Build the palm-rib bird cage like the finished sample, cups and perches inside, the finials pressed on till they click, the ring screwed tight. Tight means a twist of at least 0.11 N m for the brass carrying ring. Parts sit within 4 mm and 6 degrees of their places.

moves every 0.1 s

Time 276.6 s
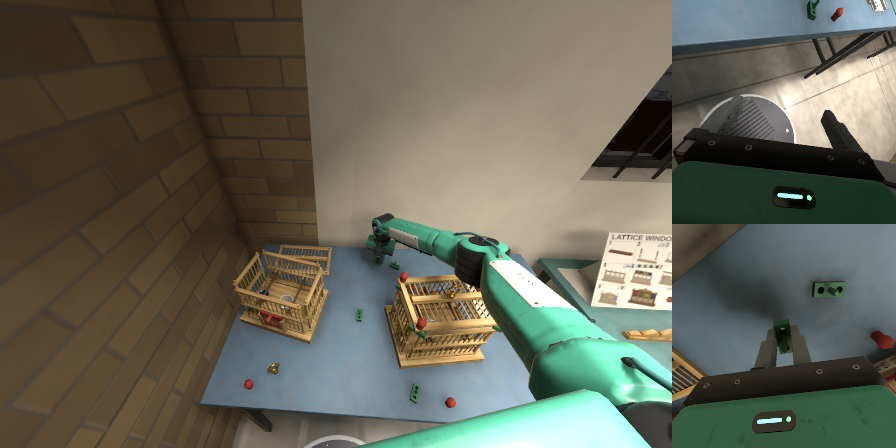C540 R543690405500600500592500461020e580599328 L491682240561569540574469441110e396625152 E490540

hold
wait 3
R501499499
hold
hold
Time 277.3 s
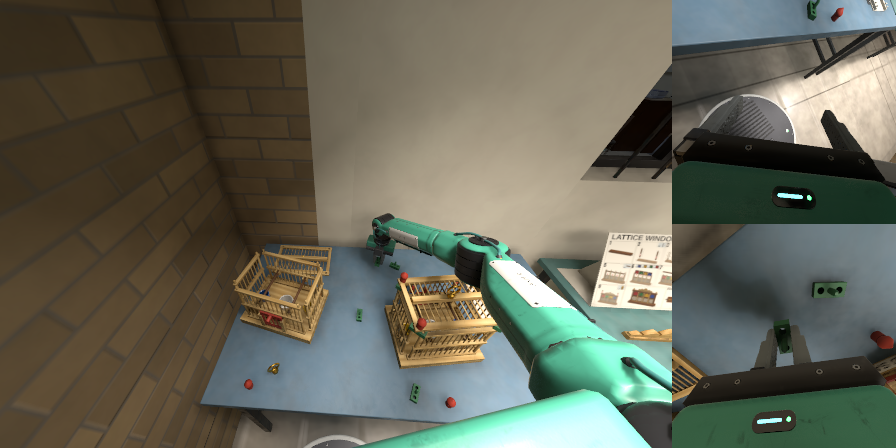C540 R543690405500600500592500461020e580599328 L491682240561569540574469441110e396625152 E490540

hold
R497486497500496500500
R493472495500492500500
R483461490500489501500
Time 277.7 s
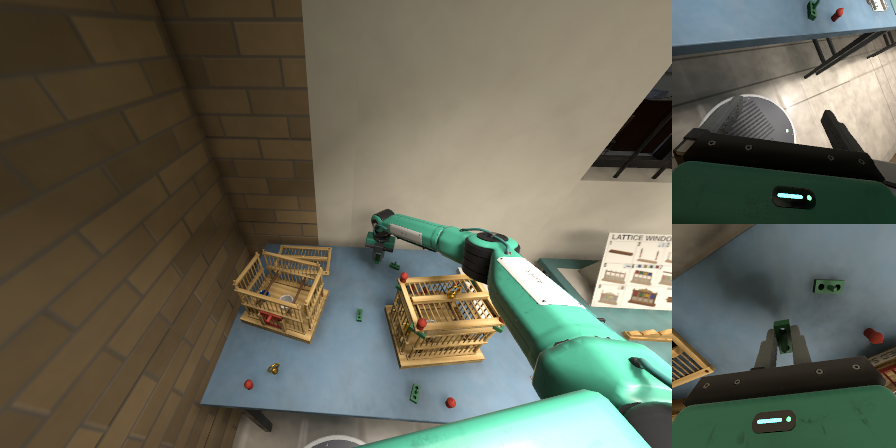C540 R541683404500600500595500469020e584596328 L491682240561569540574469441110e396625151 E490540

R471458483499486501500
R464460479499486500500
R459462476500486500500
R458463475500485500500
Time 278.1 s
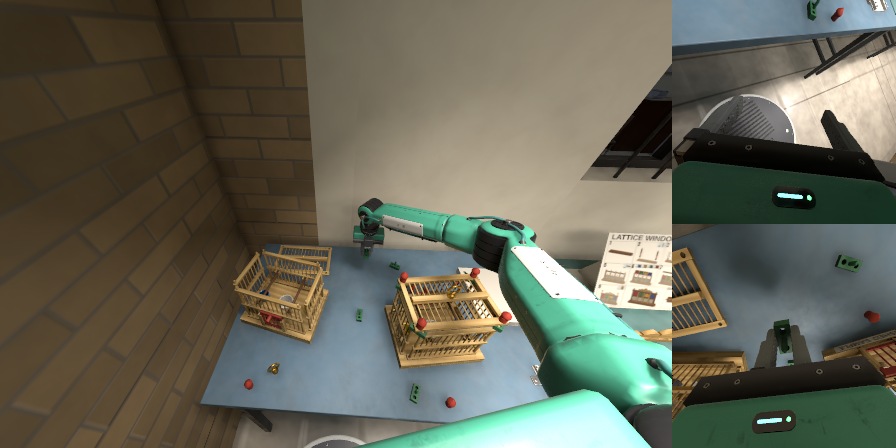C540 R525665395500600501600500490020e588588329 L491682240561569540574469441110e396625152 E490540

R459463474499485500500
R459465473499484500500
R458467472499483500500
R456471470499482500500
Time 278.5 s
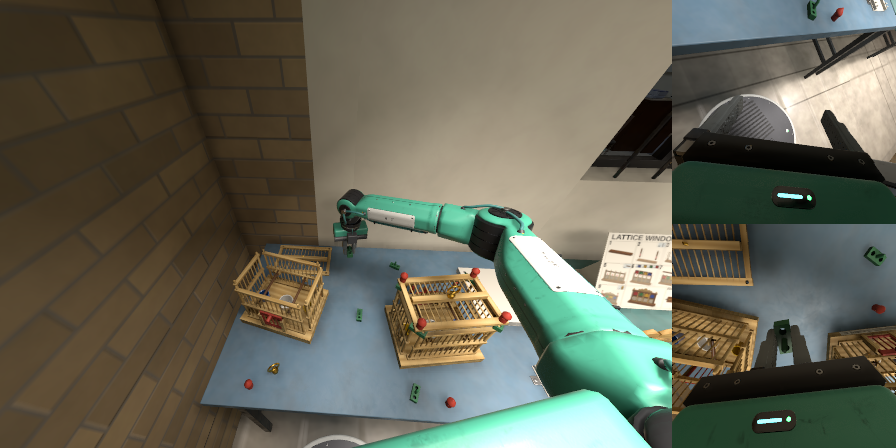C540 R507651383500600500599500515020e584582332 L491682240561569540574469441110e396625152 E490540

R454478468500482500500
R454485468500482500500
R456492469499483500500
R465498476499486500500
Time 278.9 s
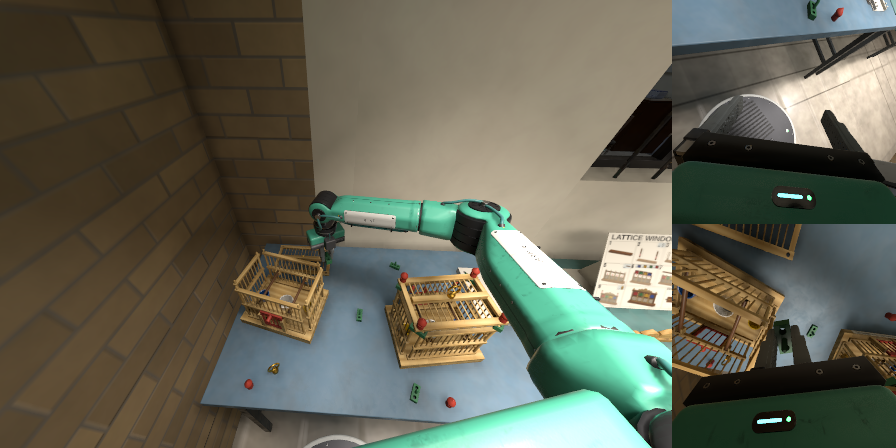C540 R487646370500600500591500541020e574579335 L491682240561569540574469441110e396625152 E490540

R476502483500490500500
R489502492
R497501497500499501500
hold
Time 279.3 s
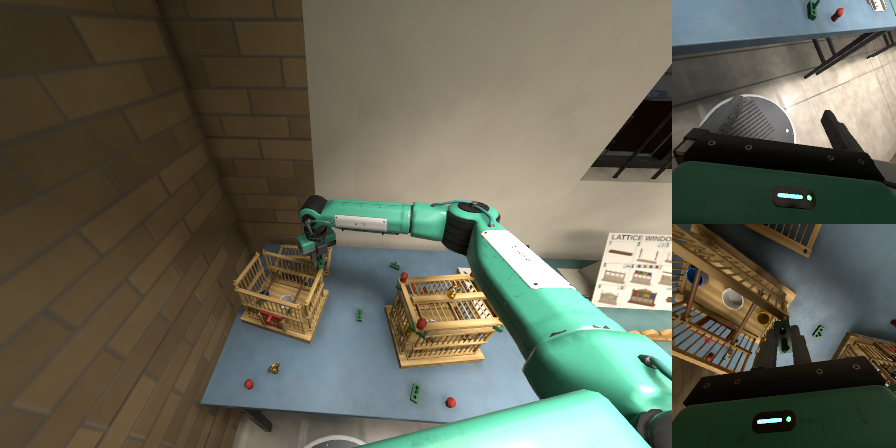C540 R483647368500600500588500547020e570580336 L491682240561569540574469441110e396625152 E490540

hold
R501500500500501500500
R501501501
R501505501500501500500
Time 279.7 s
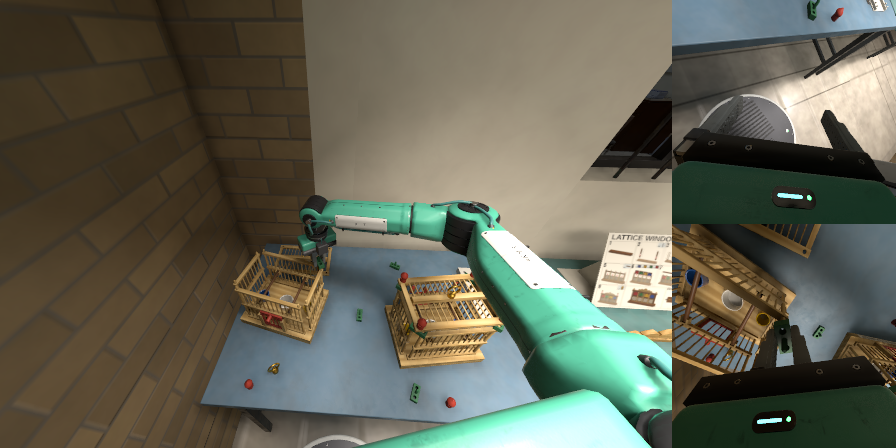C540 R483647368500600500589500546020e570580336 L491682240561569540574469441110e396625152 E490540

R501508500
R501510499
R501509499
R501505499
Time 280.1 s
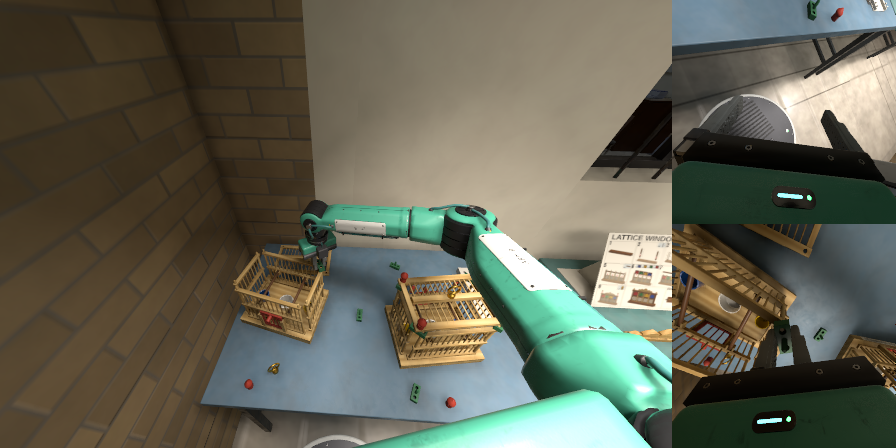C540 R483652368500600500589500545020e569582335 L491682240561569540574469441110e396625152 E490540

hold
hold
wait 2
R501499499500500500519
hold
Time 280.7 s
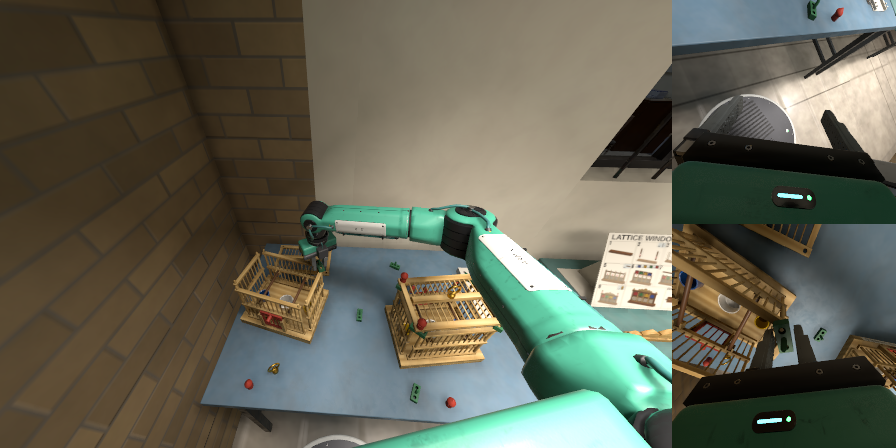C540 R483652368500600500589500545037e569583335 L491682240561569540574469441110e396625152 E490540

hold
R500499499
R500492499
R500478499
